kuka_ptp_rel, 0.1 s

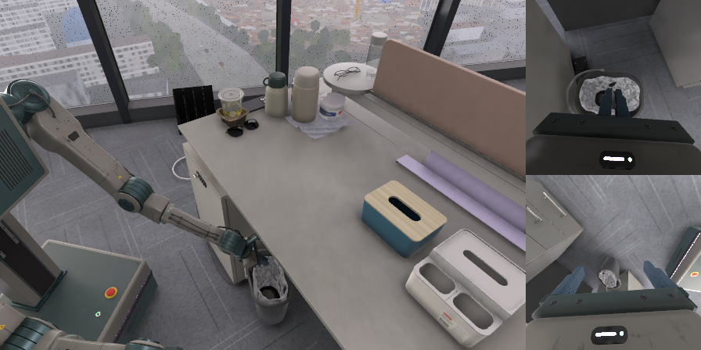R joints 43 5 75 17 -110 84, 722 -245 683, 14 20 -97, -97 -15 -17, 110. L joints 39 -4 31 -29 -40 44, 788 241 399, 54 25 -81, 42 -91 0, 6. Torso joints 516. Camera 945 -404 1503, -17 70 -69, 97 23 -1

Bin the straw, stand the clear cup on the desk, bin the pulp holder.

L: PTP_REL {A1 -0.01, A2 0.00, A3 0.06, A4 0.06, A5 -0.10, A6 -0.08}
L: GRIP(45.7)
